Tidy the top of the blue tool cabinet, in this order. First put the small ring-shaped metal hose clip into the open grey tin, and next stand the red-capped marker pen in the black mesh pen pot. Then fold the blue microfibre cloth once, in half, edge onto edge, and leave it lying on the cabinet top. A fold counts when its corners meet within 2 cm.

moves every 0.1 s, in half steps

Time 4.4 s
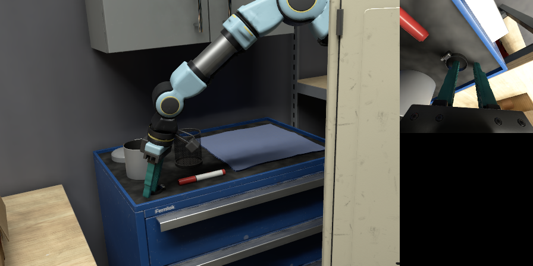C518 R460616499473596510467500406027e552505495

hold
R502498499500500500472
hold
hold
hold
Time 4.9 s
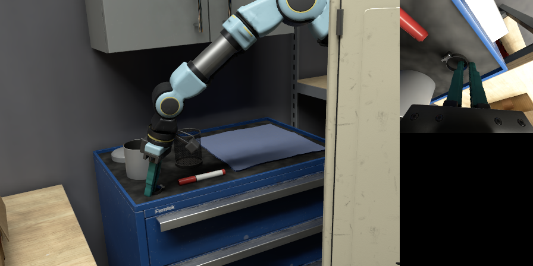C518 R460616499473596510467500406005e552506494

hold
hold
hold
hold
R499476507
R496450515
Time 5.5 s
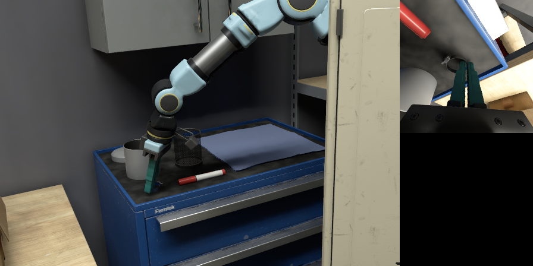C518 R460613500472596510467500406003e553505495

R494426523
R492412529
R489406537
R486414547
R479442569
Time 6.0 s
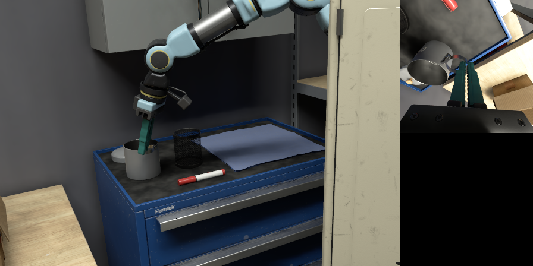C518 R456590511473596510467500406003e559500499

R473470583
R472490590
R473496585
R480500566
R487500545
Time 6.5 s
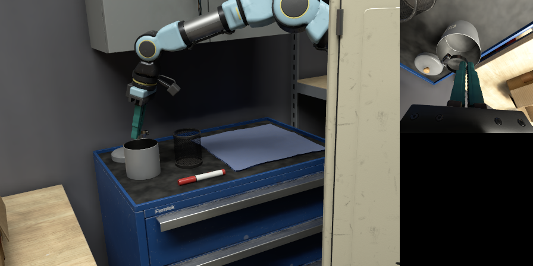C518 R449589532473596509467500406003e554510509

R494500523
R497500508
hold
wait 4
R501498497
hold
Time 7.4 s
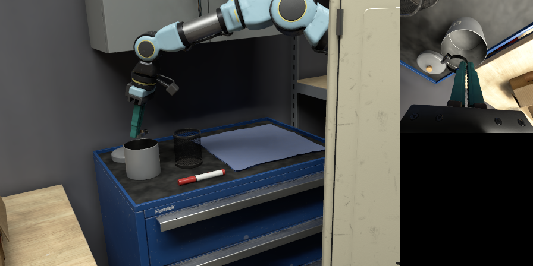C518 R448589534473596510467500406003e553512510

hold
hold
R503520501
R503546501
R503570501
R502580499
